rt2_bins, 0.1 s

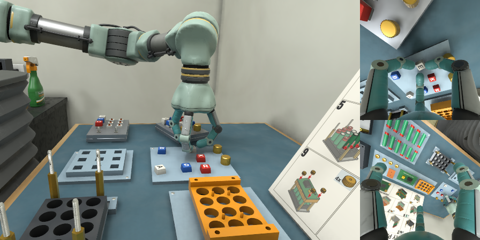R 419 -293 1076, 0 0 -100, 0 100 0, 142, tips 0 -82 147, 71 41 147, -71 41 147. L 562 54 815, 0 0 -100, 100 9 0, 24, tips 0 20 132, 17 -10 132, -18 -10 132. Camera 456 -429 1025, 15 95 -28, 99 -15 4

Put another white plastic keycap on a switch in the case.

0 128 128 128 128 128 128 0 128 128 128 128 128 128 128 128 128 129 128 127 128 128 128 227 128 127 128 128 128 128 129 128 128
